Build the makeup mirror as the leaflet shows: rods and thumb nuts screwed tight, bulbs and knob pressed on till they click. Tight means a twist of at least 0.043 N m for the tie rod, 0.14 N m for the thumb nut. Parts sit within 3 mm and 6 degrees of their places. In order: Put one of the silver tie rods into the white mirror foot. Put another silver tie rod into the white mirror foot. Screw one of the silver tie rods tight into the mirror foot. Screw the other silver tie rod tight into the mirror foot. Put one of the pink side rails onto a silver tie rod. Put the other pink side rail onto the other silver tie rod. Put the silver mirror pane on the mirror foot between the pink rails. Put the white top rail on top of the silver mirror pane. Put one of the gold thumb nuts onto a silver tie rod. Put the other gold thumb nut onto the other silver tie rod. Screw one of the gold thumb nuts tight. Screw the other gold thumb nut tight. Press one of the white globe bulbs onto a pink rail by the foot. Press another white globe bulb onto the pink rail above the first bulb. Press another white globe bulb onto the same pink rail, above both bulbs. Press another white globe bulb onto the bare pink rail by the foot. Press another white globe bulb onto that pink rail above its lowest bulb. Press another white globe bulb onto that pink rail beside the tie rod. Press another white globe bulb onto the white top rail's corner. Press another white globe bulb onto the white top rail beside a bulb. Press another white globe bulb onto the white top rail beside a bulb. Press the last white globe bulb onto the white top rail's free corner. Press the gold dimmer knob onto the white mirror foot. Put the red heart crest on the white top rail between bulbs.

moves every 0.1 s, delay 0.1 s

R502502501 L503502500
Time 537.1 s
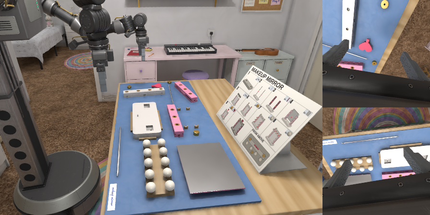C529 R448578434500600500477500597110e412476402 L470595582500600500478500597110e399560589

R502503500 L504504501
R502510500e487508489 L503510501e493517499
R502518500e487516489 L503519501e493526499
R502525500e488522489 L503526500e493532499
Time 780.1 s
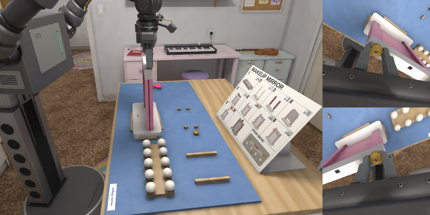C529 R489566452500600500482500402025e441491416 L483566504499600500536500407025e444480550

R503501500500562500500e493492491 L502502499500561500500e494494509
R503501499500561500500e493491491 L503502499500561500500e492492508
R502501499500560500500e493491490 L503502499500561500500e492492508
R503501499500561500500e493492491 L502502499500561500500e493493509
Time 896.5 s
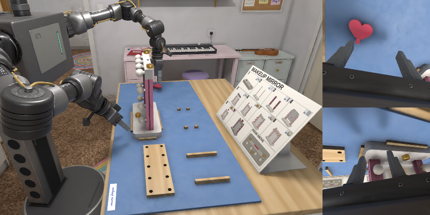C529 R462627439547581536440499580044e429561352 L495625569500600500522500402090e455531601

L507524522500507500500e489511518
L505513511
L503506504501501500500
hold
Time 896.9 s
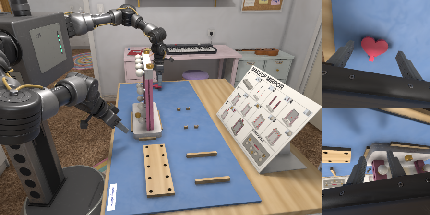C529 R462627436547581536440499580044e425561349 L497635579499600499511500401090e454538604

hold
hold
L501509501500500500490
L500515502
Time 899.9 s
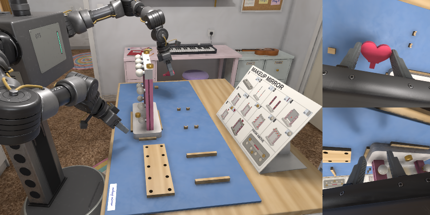C529 R462627436547581536440499580044e425561349 L516603539534594504512500401061e462522583

L525463453503500476500
L525462452503501475500e500473460
L524462451503501475500e498473456
L525461452503500475500
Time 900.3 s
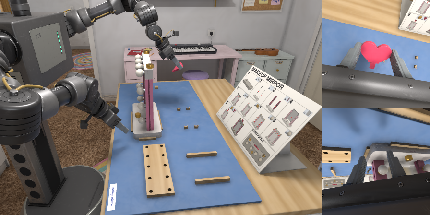C529 R462627436547581536440499580044e425561349 L526587520564576508511500401061e464515568

L526460452502500475500
L525459452502500475500
L524460453503500475500
L524461452503500475500
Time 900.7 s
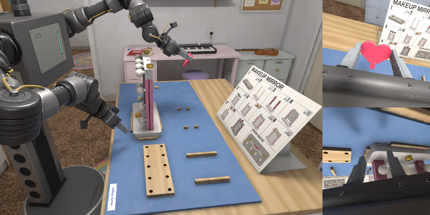C529 R462627436547581536440499580044e425561349 L535570500587549510512500401061e464510548

L524462451503500475500
L523463452503500476500e485498444
L521464454503500477500e484502448
L516469463502500481500e488505463
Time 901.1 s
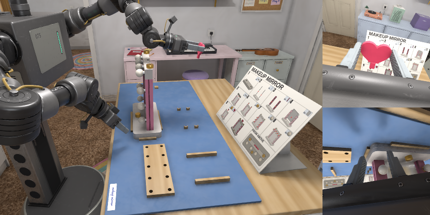C529 R462627436547581536440499580044e425561349 L544553481598516511512500401061e461511525

L511479475501500487500e494505480
L508490488501500493500e497500493
hold
hold
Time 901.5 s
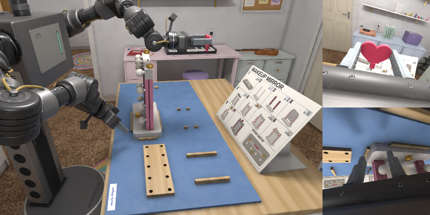C529 R462627436547581536440499580044e425561349 L547544472599499512512500401061e458516513

hold
hold
hold
hold
L504503500
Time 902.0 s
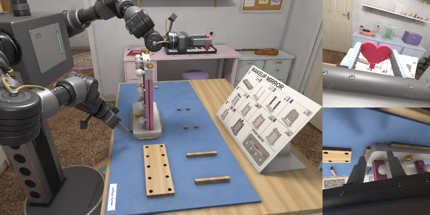C529 R462627436547581536440499580044e425561349 L547545472599499511511500401061e458516513

hold
hold
L503503499
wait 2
B497500500
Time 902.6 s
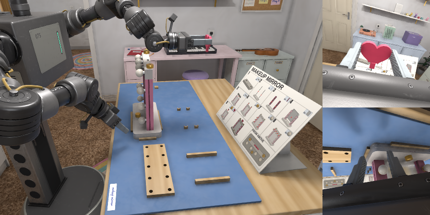C529 R462627436547581536440499580044e425561349 L547545472599499511511500401061e458516513

B488500500
B475500500
B462500498
B452500497
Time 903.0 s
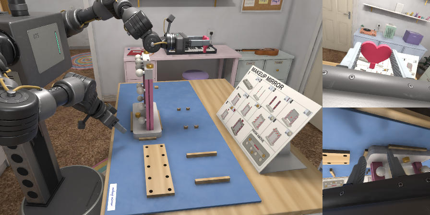C529 R458628437546581536440499580044e420561350 L544546473599500512512501401061e453516514

B445500498
B440500499
B438500499
B441500499
